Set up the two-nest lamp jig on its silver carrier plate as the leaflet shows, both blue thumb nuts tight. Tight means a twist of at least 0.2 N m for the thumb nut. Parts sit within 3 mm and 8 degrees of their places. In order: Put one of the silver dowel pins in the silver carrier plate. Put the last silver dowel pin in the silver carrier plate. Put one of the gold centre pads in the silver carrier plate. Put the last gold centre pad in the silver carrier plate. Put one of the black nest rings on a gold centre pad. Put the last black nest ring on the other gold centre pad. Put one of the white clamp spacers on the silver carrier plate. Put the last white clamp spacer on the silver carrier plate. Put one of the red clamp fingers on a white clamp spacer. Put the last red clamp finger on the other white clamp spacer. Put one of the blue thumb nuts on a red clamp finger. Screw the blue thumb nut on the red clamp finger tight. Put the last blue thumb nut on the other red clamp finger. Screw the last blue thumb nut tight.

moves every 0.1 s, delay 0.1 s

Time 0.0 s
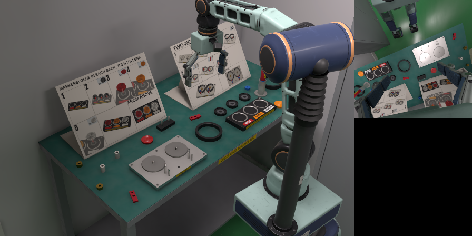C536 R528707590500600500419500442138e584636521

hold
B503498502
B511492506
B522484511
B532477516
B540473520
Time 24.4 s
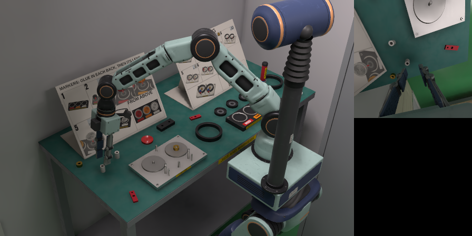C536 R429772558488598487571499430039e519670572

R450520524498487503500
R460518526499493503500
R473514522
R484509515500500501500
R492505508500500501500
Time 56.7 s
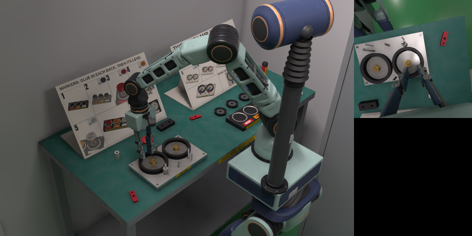C536 R468772570510599491432500427033e529658550

R451508521505508505500
R458510516506504507500
R470508511506500507500
R481506508505498505500
R491503504
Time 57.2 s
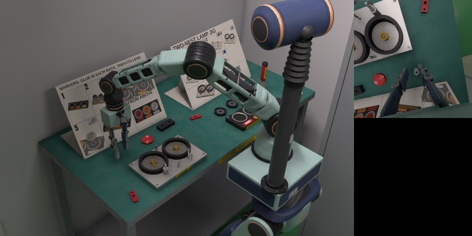C536 R447777580502600499427501432033e519669552

R497501501501499502500
hold
hold
R500500499
hold
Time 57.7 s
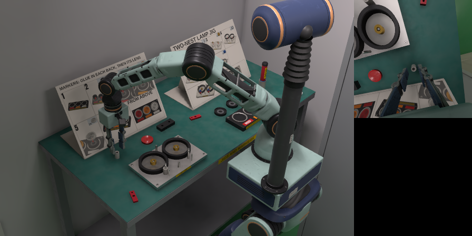C536 R445777580500600500428500431033e519668551

R500500499
R500500499
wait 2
R500507500
R500514500
R500517500
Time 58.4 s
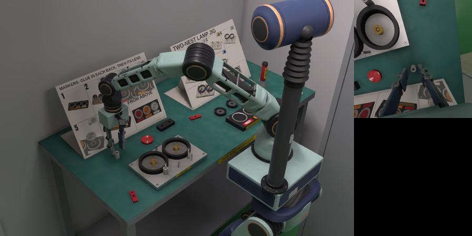C536 R445779580500600500428500431033e518670551

R500514500
R500508500
R500503500
hold
R500500500500500500475
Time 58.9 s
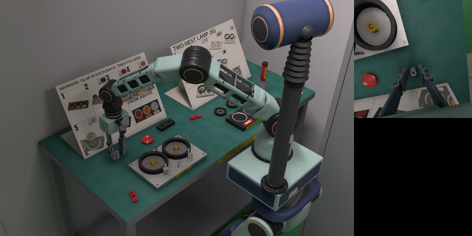C536 R445784580500600500428500431033e517671551

hold
hold
hold
hold
hold
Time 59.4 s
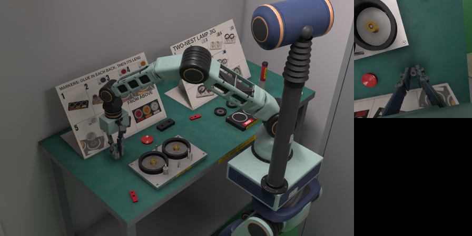C536 R445784580500600500428500431017e517671552

hold
hold
R502490500
R506480500
R519472498
R532469496
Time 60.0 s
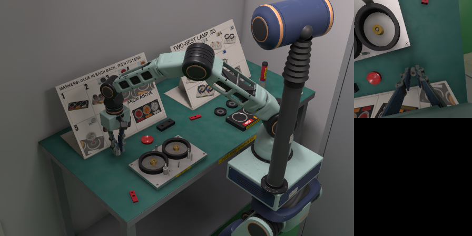C536 R449777580500600500427500431017e522665551

R544470496e538464492
R552474496e543464494
R557479495e547466498
R559482495e549469501
R559485495e551473504
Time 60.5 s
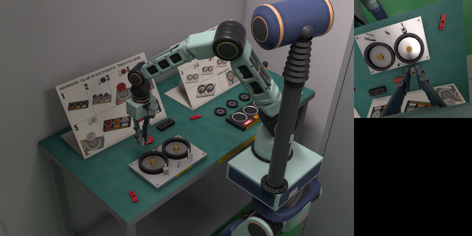C536 R477763577499600500427499431017e547646549

R558487495
R559490495
R559494495
R551503496
R540511497
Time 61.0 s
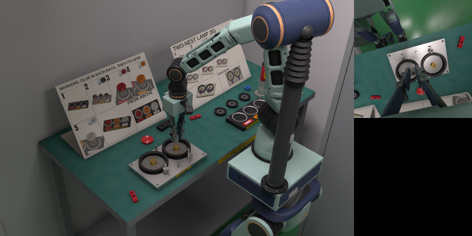C536 R508760574499600500427499431017e576636557

R525515498
R511515499
R503509500
hold
hold
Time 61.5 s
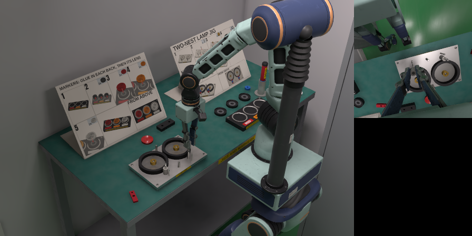C536 R515765573501600500427500431017e577636557

hold
hold
R500504499500500501500
R500507499
R500509500
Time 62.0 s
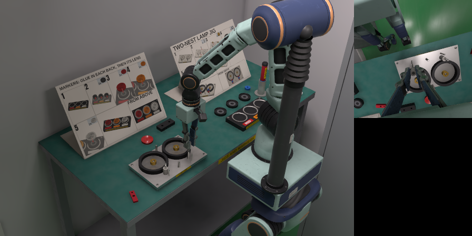C536 R515767573500600500427499431017e577636557

R500511500
R500516500
R500520500
R500520500
R500517499
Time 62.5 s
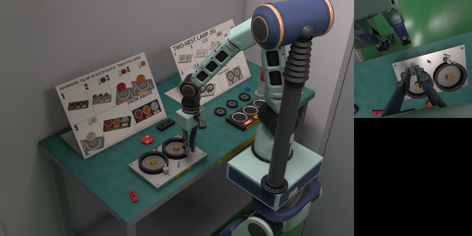C536 R515776573500600500427500431017e567638554

R500512499
R500508500
hold
hold
R500501499500500500513
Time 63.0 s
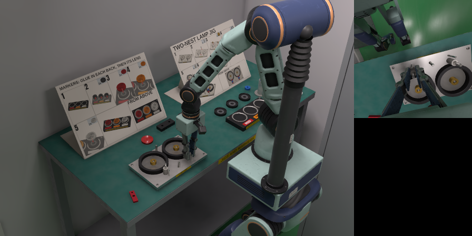C536 R515779573499600500427500431017e564639553

hold
R500501500
hold
R500498500
R500489500
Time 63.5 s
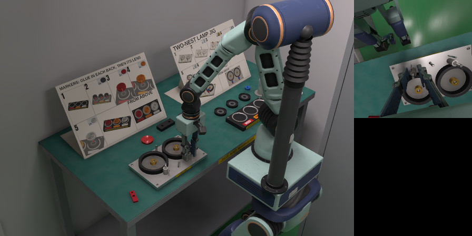C536 R515779573500600500427500431030e564639553

R499479501
R495471499500497500503
R489469495500493500508
R476476484500485499500
R464485473500476498507
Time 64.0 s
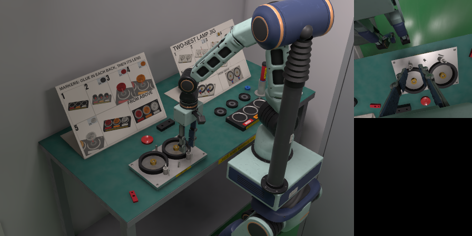C536 R509765570499600500436499423038e573636555

R454495464499470498500e465509479
R451502459499467498509e458513475
R452509458499464499500e457517477
R453514458499463500512
R456520458499462502500
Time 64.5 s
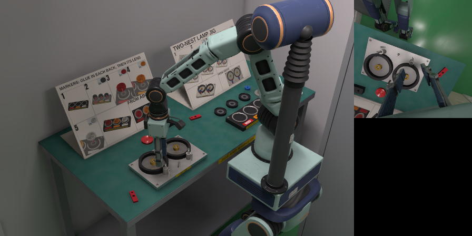C536 R483767548504600500495501400058e551644543

R460525458499464503509
R465528461498473503500
R469527466498483503500
R478521477
R487513486
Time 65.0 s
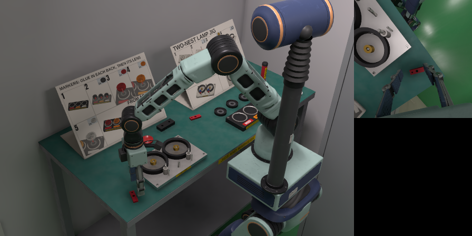C536 R466781530501600500537500407067e534656536

R494506493
hold
hold
hold
hold
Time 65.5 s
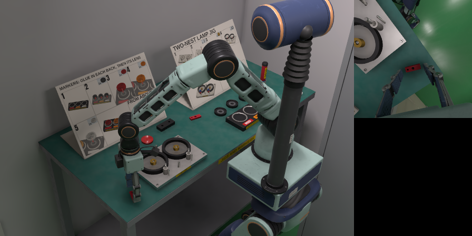C536 R464782528500600499537500407067e533657535

hold
R500500501
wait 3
R500505500
R499510500
R499511499501500500500
